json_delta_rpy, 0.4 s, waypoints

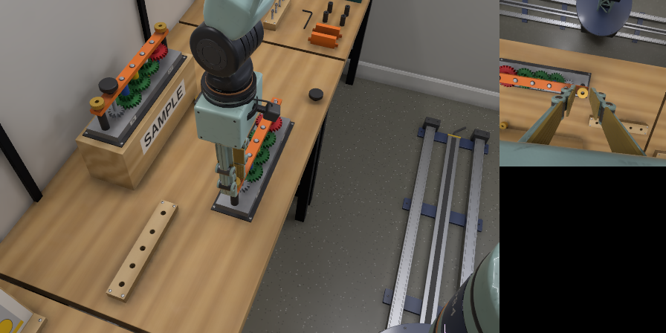R 617 -87 111, 0 0 -100, -3 100 0, 38. Camera 379 448 878, 22 -58 -78, -94 -35 0

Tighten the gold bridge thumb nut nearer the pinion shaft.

{"arm": {"position": {"x": 0.1, "y": 0.0, "z": 1.0}, "rotation": {"roll": 0.0, "pitch": 0.0, "yaw": 30.5}}}
